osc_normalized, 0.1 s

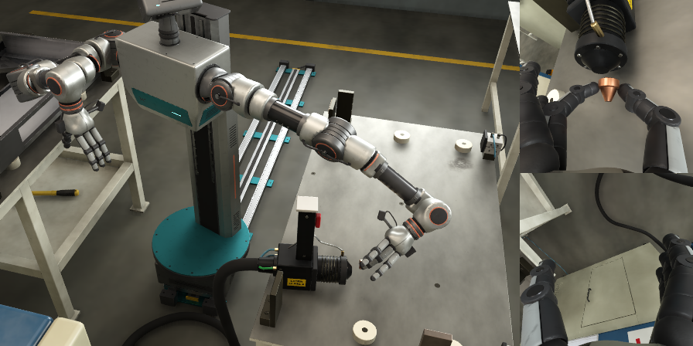R 508 75 282, 0 0 -100, 0 100 0, 126, tips 0 -75 145, 23 74 147, 0 74 147, -23 74 147. L 224 849 61, 72 -46 -52, -69 -40 -60, 22, tips 0 23 145, 23 -83 143, 0 -16 146, -23 -84 143. Base. Camera 1212 1202 1210, -63 -45 -63, -58 81 0

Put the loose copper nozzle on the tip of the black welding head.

[0.000, 0.000, 0.000, 0.000, 0.000, 0.000, -1.00, 0.000, 0.000, 0.000, 0.000, 0.000, 0.000, 0.000, 0.000, 0.000, 0.000, 0.000, 0.000, 0.034, 0.009, -0.005, 0.000, 0.000, 0.000, 0.88, 0.000, 0.000, 0.000, 0.000, 0.000, 0.000, 0.000, 0.000, 0.000, 0.000, 0.000, 0.000, 0.000, 0.000, 0.000]
